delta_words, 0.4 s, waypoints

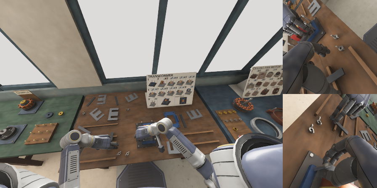R 1 683 187, -4 100 7, -100 -3 -7, 13, tips 16 32 124, 25 59 126, 6 60 125, -10 43 56, -22 42 51. L -217 684 139, 0 99 12, -100 0 -2, 96, tips 15 12 123, 23 -106 124, 6 -106 125, -10 -40 66, -21 -39 60. Base. Camera 1540, 0 76 65, 100 0 0

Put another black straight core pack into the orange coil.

R down 7 tipaway 0 close 13t503524491i497488496m499488494r500500500l501499500 L right 0 close 1t500500500i499500501m500500500r500500500l500500500 B500500500
